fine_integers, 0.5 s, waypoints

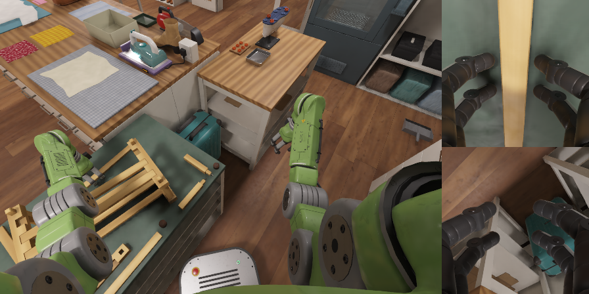R 506 -361 90, 5 7 -100, -10 99 6, 36, tips 18 -26 146, 18 26 147, -18 26 147, -18 -26 146. L 558 460 15, 0 0 -100, 73 68 0, 39, tips 18 26 146, 18 -29 147, -18 -29 147, -18 29 147. Base. Camera 103 -13 797, 54 -10 -84, -19 -98 0
50629,-36102,9045,-1526,30839,980,3607,1815,-2623,14635,1842,2584,14670,-1842,2564,14692,-1842,-2599,14646,55841,45962,1509,-12554,-28785,-52,3891,1847,2598,14622,1842,-2893,14674,-1842,-2861,14665,-1842,2870,14684,0,0,0

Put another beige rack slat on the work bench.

50657,-36058,9055,-1526,30844,996,3621,1815,-2625,14630,1842,2596,14676,-1842,2555,14698,-1842,-2609,14641,55746,44373,6575,-13251,-28641,-77,3660,1852,2550,14616,1842,-2613,14629,-1842,-2703,14727,-1842,2586,14673,-23,5,-1
